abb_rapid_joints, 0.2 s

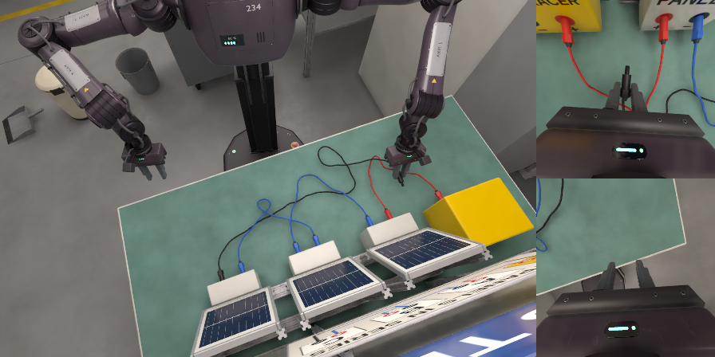R joints 61 83 -69 126 -74 -17 130, 407 -326 202, 26 0 -97, -1 -100 0, 36. L joints 83 86 -115 101 -39 -13 107, 441 466 92, 34 4 -94, 13 -99 0, 18. Torso joints 883. Base. Camera 825 44 1092, -38 -2 -92, 8 99 -6
T_ROB_R: MoveAbsJ [61.1,83.0,-69.3,125.7,-73.8,-17.3,129.8], vmax, fine, tool0;
T_ROB_R: g_MoveTo 36.1;
T_ROB_L: MoveAbsJ [82.6,86.1,-114.8,101.1,-38.7,-12.9,107.4], vmax, fine, tool0;
T_ROB_L: g_MoveTo 18.1;
Set_torso [882.6];
Set_base [0.0,0.0,0.0];

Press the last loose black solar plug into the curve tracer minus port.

T_ROB_R: MoveAbsJ [61.1,82.9,-69.3,125.6,-73.8,-17.3,129.8], vmax, fine, tool0;
T_ROB_L: MoveAbsJ [80.5,87.6,-114.2,94.3,-36.4,-8.1,103.9], vmax, fine, tool0;
T_ROB_L: g_MoveTo 0.0;
